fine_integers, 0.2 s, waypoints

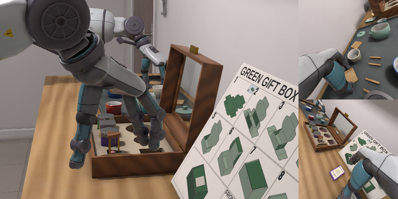R 647 -565 165, 0 0 -100, 85 53 0, 119, tips 21 -14 152, 30 130 154, 6 130 155. L 907 436 27, 1 -1 -100, -72 70 -2, 52, tips 21 -20 154, 30 -92 155, 6 -92 155. Base. Camera 582 -1235 423, 17 95 -26, 98 -17 1
64692,-56481,16465,-15235,-27451,45,11900,2134,-1351,15194,2992,12961,15360,578,13029,15450,90725,43598,2727,-12206,28869,-258,5152,2124,-2019,15373,3005,-9232,15483,606,-9190,15480,0,0,0

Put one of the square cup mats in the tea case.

64713,-56494,16415,-15234,-27450,50,11900,2125,-1344,15195,2996,12954,15362,572,13022,15453,90759,43686,2194,-12208,28878,-255,7195,2201,-859,15260,3005,-10062,15483,605,-10121,15481,-45,51,4
